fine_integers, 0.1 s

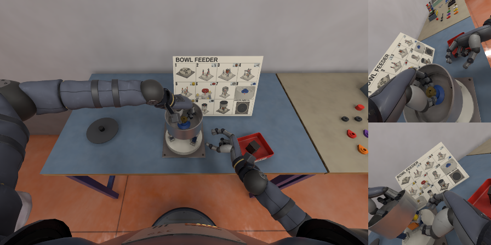R 434 -112 124, 47 82 -31, 87 -50 -1, 46, tips 15 17 124, 24 77 126, 6 77 125, -10 40 66, -21 39 59. L 499 2 166, 0 1 -100, -56 83 1, 21, tips 15 -29 124, 24 -65 125, 6 -66 125, -10 -40 61, -21 -39 55. Base. Head 0 55. Camera 122 0 680, 57 0 -82, 0 -100 0
43437,-11241,12367,-18689,-10749,-13436,4574,1465,1659,12420,2382,7735,12570,642,7731,12522,-973,4009,6600,-2145,3880,5944,49910,173,16595,-9152,29977,143,2072,1547,-2943,12422,2430,-6476,12460,631,-6554,12515,-960,-3961,6094,-2089,-3935,5478,0,0,0,-9,9590

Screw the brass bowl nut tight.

43418,-11255,12351,-18687,-10741,-13435,4547,1473,1667,12422,2385,7731,12572,648,7689,12516,-976,4012,6515,-2126,3874,5946,50024,187,16574,-4530,31072,81,579,1651,-5089,11683,2274,-5604,12208,586,-5426,12111,-962,-4016,5831,-2067,-3939,5354,-9,1,-2,-9,9583
